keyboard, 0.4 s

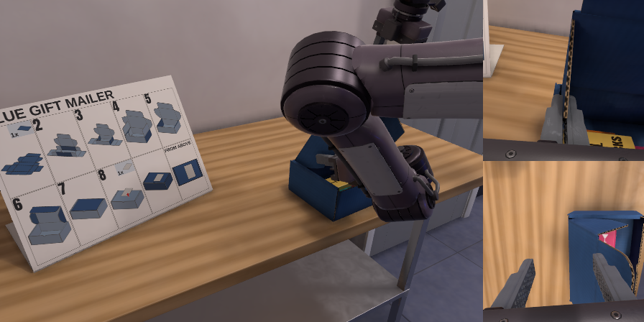R 337 204 878, -12 96 25, 55 28 -79, 63. L 184 372 734, -52 31 80, 83 -2 55, 2. Base. Camera 498, 0 46 89, 100 -1 0

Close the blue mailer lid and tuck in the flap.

R> a40 f12 s49 k2 e3 j1 L> a1 s1 x2
